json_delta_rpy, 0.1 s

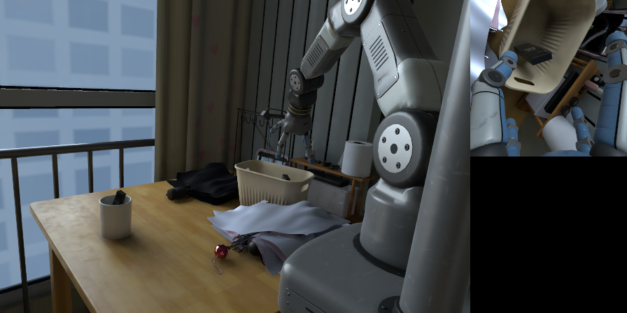R 469 -273 241, 39 -38 -84, -7 -92 38, 97, tips 0 -55 128, 82 0 119, 0 55 128, -78 0 122. Camera -141 492 427, 73 -65 -23, -65 -76 7

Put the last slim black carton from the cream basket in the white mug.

{"arm": {"grip": 1.00}}
